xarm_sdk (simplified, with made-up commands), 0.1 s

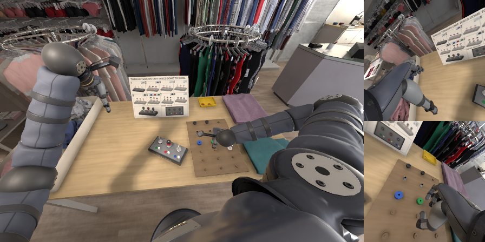R 373 -380 87, 1 0 -100, 77 -63 1, 21, tips 17 22 106, 17 72 108, 6 43 74, -10 40 66, -21 39 59. L 609 47 377, 0 0 -100, -100 0 0, 96, tips 15 12 123, 21 -106 124, 4 -106 125, -13 -107 122, -28 -104 102. Base. Camera 120 -38 686, 59 -32 -74, -47 -88 0
right.set_servo_cartesian([373.3, -379.8, 87.2, 179.4, -0.3, 50.6])
right.set_gripper_position(184)
right.move_thumb(16.9, 21.8, 106.1)
right.move_index(16.7, 71.7, 107.7)
right.move_middle(6.2, 43.4, 74.0)
right.move_ring(-9.7, 40.0, 65.8)
right.move_little(-21.0, 39.2, 59.2)
left.set_servo_cartesian([608.8, 46.9, 377.3, 179.9, 0.0, -90.0])
left.set_gripper_position(850)
left.move_thumb(15.0, 12.0, 123.1)
left.move_index(21.1, -105.6, 124.2)
left.move_middle(4.0, -106.2, 125.3)
left.move_ring(-12.6, -106.9, 121.5)
left.move_little(-28.1, -104.4, 102.2)
base.move(0.0, 0.0, 0.0)

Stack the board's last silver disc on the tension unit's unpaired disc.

right.set_servo_cartesian([351.0, -415.8, 78.1, 178.8, 0.0, 42.1])
right.set_gripper_position(194)
right.move_thumb(16.9, 21.6, 106.1)
right.move_index(16.7, 72.7, 107.7)
right.move_middle(6.2, 43.4, 73.7)
right.move_ring(-9.7, 40.0, 65.9)
right.move_little(-20.8, 39.1, 59.2)
left.set_servo_cartesian([608.6, 46.9, 377.5, 179.9, 0.0, -90.0])
